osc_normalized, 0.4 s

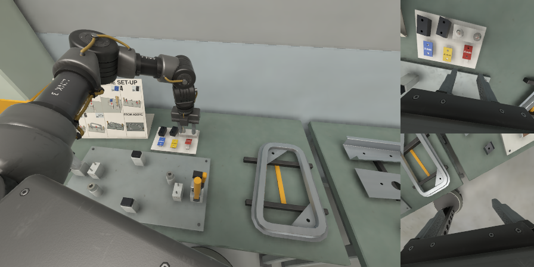R 343 -456 401, 0 0 -100, 0 -100 0, 110. L 566 271 140, 0 0 -100, 24 -97 0, 46. Base. Head 22 50. Camera 122 29 718, 60 24 -77, 38 -93 0

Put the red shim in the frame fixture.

[0.000, 0.000, 0.000, 0.000, 0.000, 0.000, -1.00, 0.019, 0.037, -0.251, -0.002, 0.006, 0.023, 0.16, 0.000, 0.000, 0.000, 0.000, 0.000]
